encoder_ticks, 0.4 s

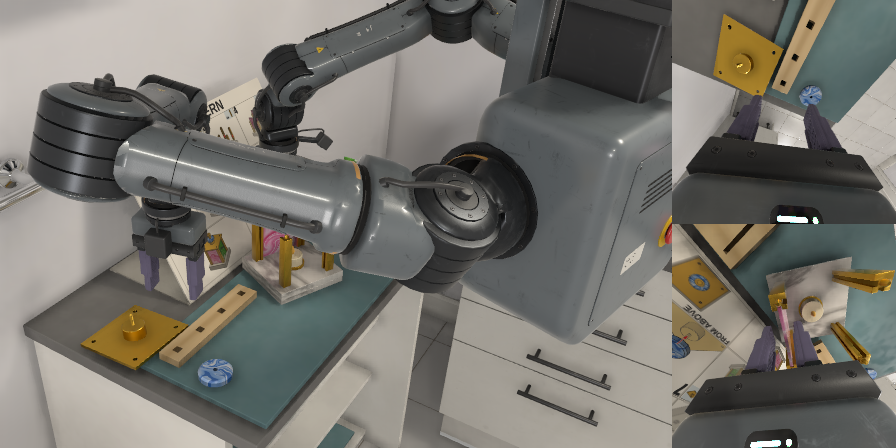R joints 107 -3 -126 71 -60 27 85, 549 4 123, 0 0 -100, -99 15 0, 28. L joints 116 51 -124 112 -71 10 -92, 453 296 155, 0 0 -100, -86 -50 0, 60. Torso joints 605. Camera -307 769 824, 58 -62 -53, -71 -70 6
3260,2012,615,2859,1370,2357,3015,28,3365,2624,635,3317,1237,2162,1001,60,605

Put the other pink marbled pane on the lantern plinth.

3285,2020,630,2869,1350,2370,3016,28,3365,2624,635,3317,1237,2162,1001,60,605
